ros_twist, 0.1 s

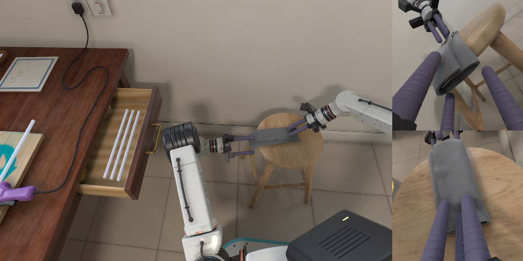R 663 -53 476, -13 70 -70, 79 50 36, 22. L 626 115 426, 17 -98 0, -85 -15 -50, 72. Camera -5 210 1460, 55 13 -83, 12 -99 -8

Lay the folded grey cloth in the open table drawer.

right_twist: {linear: {x: 0.000, y: 0.000, z: 0.000}, angular: {x: 0.00, y: 0.00, z: 0.00}}
right_gripper: {position: 0.022}
left_twist: {linear: {x: 0.009, y: -0.026, z: -0.001}, angular: {x: 0.00, y: 0.00, z: 0.00}}
left_gripper: {position: 0.077}
